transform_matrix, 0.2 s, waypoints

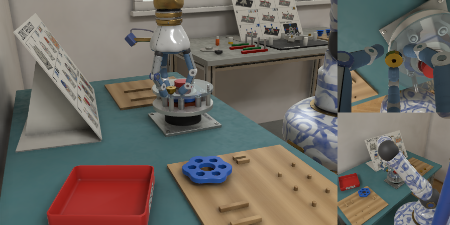R 491 -99 111, 0 0 -100, -86 -51 0, 33, tips 0 -25 147, 21 12 147, -22 13 147. Base. Camera 758 666 361, -30 -88 -36, -94 33 -3
matrix: 0.514 -0.858 0.001 0.491 -0.858 -0.514 -0.002 -0.099 0.002 0.000 -1.000 0.111; gripper: 0.033; thumb: 0.000 -0.025 0.147; index: 0.021 0.012 0.147; middle: -0.022 0.013 0.147
base: 0.000 0.000 0.000

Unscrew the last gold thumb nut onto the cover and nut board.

matrix: 0.516 -0.857 0.001 0.490 -0.857 -0.516 -0.002 -0.100 0.002 0.001 -1.000 0.112; gripper: 0.008; thumb: 0.000 -0.015 0.147; index: 0.013 0.007 0.147; middle: -0.014 0.009 0.147
